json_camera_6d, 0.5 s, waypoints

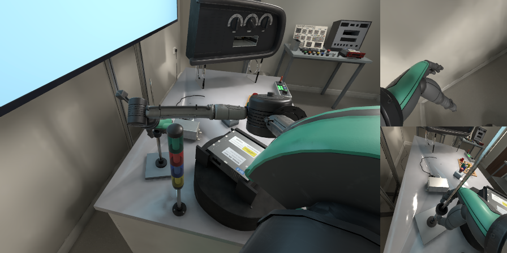R -130 23 658, -25 61 75, 65 -47 60, 36, tips 15 25 123, 24 76 125, 6 75 125, -10 43 56, -22 41 51. L -509 318 325, -2 78 63, 97 16 -17, 96, tips 15 12 123, 21 -106 124, 4 -106 125, -13 -107 122, -28 -104 102. Base. Head -42 38. Camera 1412, 3 -77 -64
{"right": {"position": [-0.130, 0.023, 0.658], "rotation": [-0.713, -0.644, 0.276, 0.653, -0.467, 0.596], "gripper": 0.036, "thumb": [0.015, 0.025, 0.123], "index": [0.024, 0.076, 0.125], "middle": [0.006, 0.075, 0.125], "ring": [-0.010, 0.043, 0.056], "little": [-0.022, 0.041, 0.051]}, "left": {"position": [-0.509, 0.318, 0.325], "rotation": [0.228, -0.609, 0.760, 0.973, 0.157, -0.166], "gripper": 0.096, "thumb": [0.015, 0.012, 0.123], "index": [0.021, -0.106, 0.124], "middle": [0.004, -0.106, 0.125], "ring": [-0.013, -0.107, 0.122], "little": [-0.028, -0.104, 0.102]}, "base": [0.000, 0.000, 0.000], "head": [-0.732, 0.661]}

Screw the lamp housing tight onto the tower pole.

{"right": {"position": [-0.128, 0.023, 0.658], "rotation": [-0.908, -0.419, -0.013, 0.268, -0.605, 0.750], "gripper": 0.030, "thumb": [0.015, 0.026, 0.124], "index": [0.024, 0.063, 0.125], "middle": [0.007, 0.076, 0.126], "ring": [-0.010, 0.041, 0.066], "little": [-0.021, 0.039, 0.060]}, "left": {"position": [-0.509, 0.318, 0.325], "rotation": [0.228, -0.609, 0.760, 0.973, 0.157, -0.166], "gripper": 0.096, "thumb": [0.015, 0.012, 0.123], "index": [0.021, -0.106, 0.124], "middle": [0.004, -0.106, 0.125], "ring": [-0.013, -0.107, 0.122], "little": [-0.028, -0.104, 0.102]}, "base": [0.000, 0.000, 0.000], "head": [-0.732, 0.661]}
